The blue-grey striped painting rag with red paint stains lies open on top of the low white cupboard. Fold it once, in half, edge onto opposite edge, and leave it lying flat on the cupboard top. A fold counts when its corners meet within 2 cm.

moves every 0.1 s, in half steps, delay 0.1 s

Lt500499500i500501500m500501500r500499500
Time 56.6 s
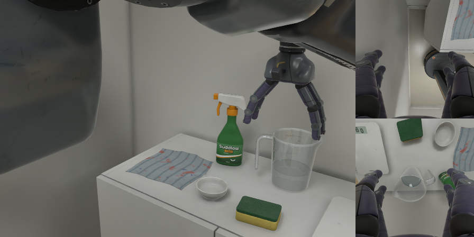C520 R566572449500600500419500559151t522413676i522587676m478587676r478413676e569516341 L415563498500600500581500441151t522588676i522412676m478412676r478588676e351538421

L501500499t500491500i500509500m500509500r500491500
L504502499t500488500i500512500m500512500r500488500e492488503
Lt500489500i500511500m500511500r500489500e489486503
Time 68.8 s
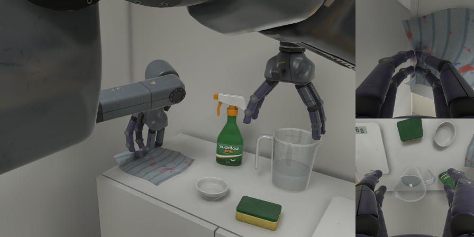C520 R566572449500600500419500559151t522413676i522587676m478587676r478413676e569516341 L470613494470593521576537446000t522509677i522492678m478491678r478510677e403560418

Lt500482491i500527486m500526486r500477488
Lt500481491i500528485m500527486r500476488
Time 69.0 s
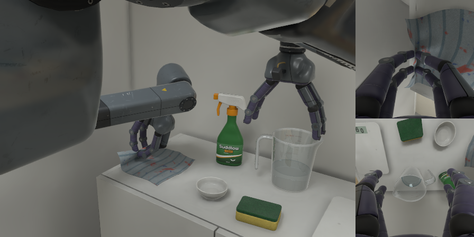C520 R566573449500600500419500559151t522413676i522587676m478587676r478413676e569516341 L472612493463589527572546449000t522509677i522492678m478491678r478510677e406560418

L499500501t500480490i500529484m500529485r500475487
Li500530484m500530484r500474487
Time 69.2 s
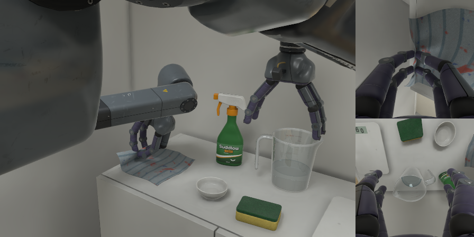C520 R566572449500600500419500559151t522413676i522587676m478587676r478413676e569516341 L472612493463589527572546448000t522509677i522492678m478491678r478510676e406560418

Lt500479489i500531483m500531483r500472486
Lt500478489i500532482m500532482r500471485
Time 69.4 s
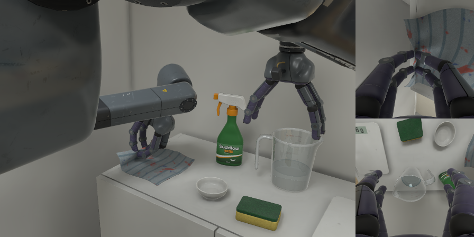C520 R566572449500600500419500559151t522413676i522587676m478587676r478413676e569516341 L472612493463589527572546448000t522509677i522492678m478491678r478510676e406560418

Lt500477488i500533481m500533481r500470484
Li500535480m500534481r500469483
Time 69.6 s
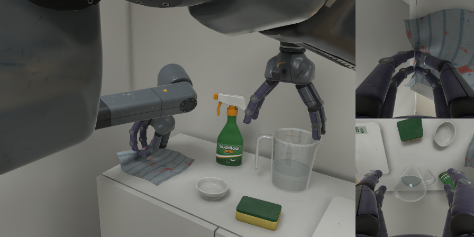C520 R566572449500600500419500559151t522413676i522587676m478587676r478413676e569516341 L472612493463589527572546448000t522509677i522492678m478491678r478510676e406560418

Lt500476487i500536479m500535479r500468482
Lt500475487m500536479r500467482
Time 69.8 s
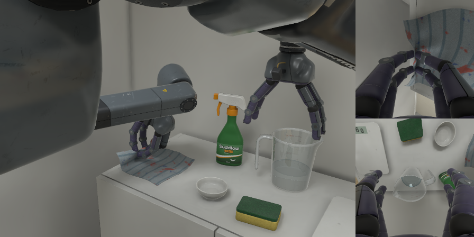C520 R566572449500600500419500559151t522413676i522587676m478587676r478413676e569516341 L472612493463589527572546448000t522509677i522492678m478491678r478510676e406560418

Lt500475486i500538477m500537478r500466481
Lt500474486m500538477r500465480
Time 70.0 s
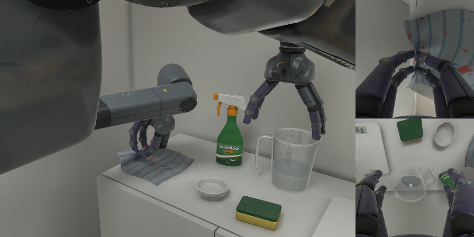C520 R566572449500600500419500559151t522413676i522587676m478587676r478413676e569516341 L472612493463589527572546448000t522508677i522492678m478491678r478510676e406560418

Lt500474485i500540475m500539476r500464479
Lt500473485m500540475r500463478
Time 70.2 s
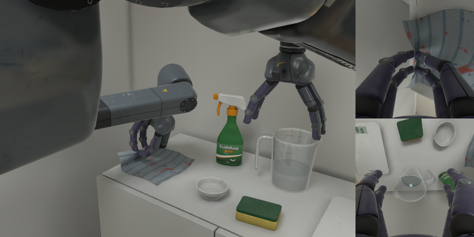C520 R566572449500600500419500559151t522413676i522587676m478587676r478413676e569516341 L472612493463589527572546448000t522508677i522492678m478491678r478510676e406560418

Lt500472484i500541473m500541474r500462477
Li500542473m500542473r500461476
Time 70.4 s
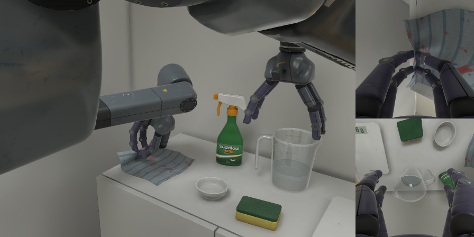C520 R566572449500600500419500559151t522413676i522587676m478587676r478413676e569516341 L472612493463589527572546448000t522508677i522492678m478492678r478510676e406560418

Lt500471483i500543471m500543472r500460475
Lt500470482i500544470m500544471r500459474
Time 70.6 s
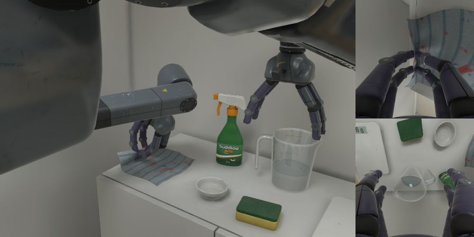C520 R566572449500600500419500559151t522413676i522587676m478587676r478413676e569516341 L472612493463589527572546448000t522508677i522492678m478492678r478510676e406560418

Li500545469m500545470
Lt500469481i500546468m500545469r500458472
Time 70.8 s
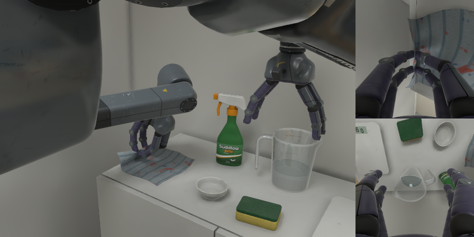C520 R566572449500600500419500559151t522413676i522587676m478587676r478413676e569516341 L472612493463589527572546448000t522508677i522492678m478492678r478510676e406560418

Lt500468481i500547468m500546468r500457472
Lt500467480i500548466m500547467r500456470
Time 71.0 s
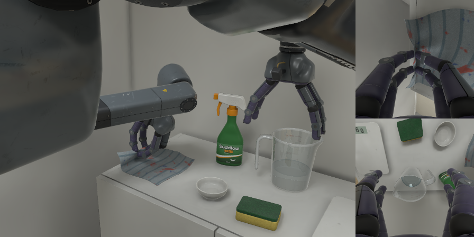C520 R566572449500600500419500559151t522413676i522587676m478587676r478413676e569516341 L472612493463589527572546448000t522508677i522492678m478492678r478510676e406560418

hold
hold
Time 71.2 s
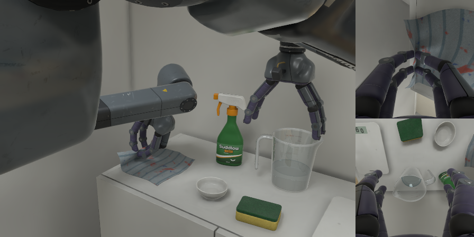C520 R566572449500600500419500559151t522413676i522587676m478587676r478413676e569516341 L472612493463589527572546448000t522508677i522492678m478492678r478510676e406560418

L517494488506500506500e510496504
L532488475509500511500
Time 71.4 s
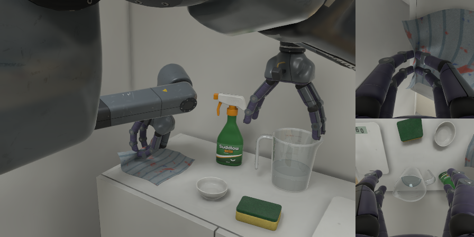C520 R566572449500600500419500559151t522413676i522587676m478587676r478413676e569516341 L472612493463589527572546448000t522508677i522492678m478492678r478510676e406560418

L548484465507500510500
L555488461r500456471
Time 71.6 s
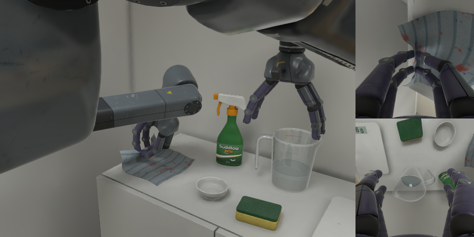C520 R565572449500600500419500559151t522413676i522587676m478587676r478413676e569516341 L475610491460587530570550450000t522508676i522492678m478492678r478510676e409559418

L560494458499500499500
L557504458496500496500
